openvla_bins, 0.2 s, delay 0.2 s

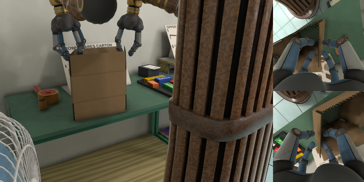R -52 -199 1189, -19 93 32, -74 -34 57, 45, tips 0 -32 179, 32 0 179, 0 33 179, -32 0 179. L -285 -161 1071, 16 93 34, -64 36 -68, 46, tips 0 32 178, 33 0 179, 0 -33 179, -32 0 179. Base. Camera 1296, 1 -94 -33

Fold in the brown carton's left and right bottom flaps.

128 128 128 128 128 128 19 128 130 127 124 128 127 128 125 127 131 128 127 128 128 128 128 128 128 17 128 125 128 125 128 128 128 133 128 131 128 128 128 128 128
